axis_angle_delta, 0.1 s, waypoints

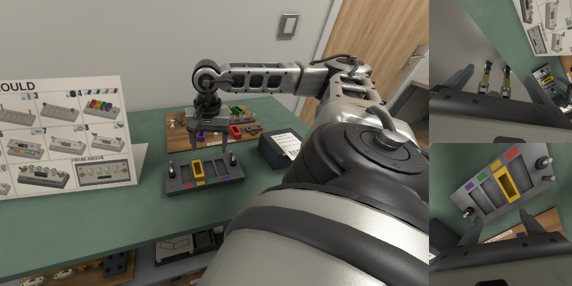R 329 -360 74, 0 0 -100, 85 52 0, 79. L 434 41 305, 0 0 -100, 0 -100 0, 110. Base. Head -53 40. Camera 91 -68 403, 46 -62 -64, -80 -60 0

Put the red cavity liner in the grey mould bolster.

right position: 0.2 -4.3 0.1; rotation: -0.01 -0.02 -1.00 17.5
left position: 0.0 0.0 0.0
base: 0.0 0.0 0.0
head: 0.3 -0.1
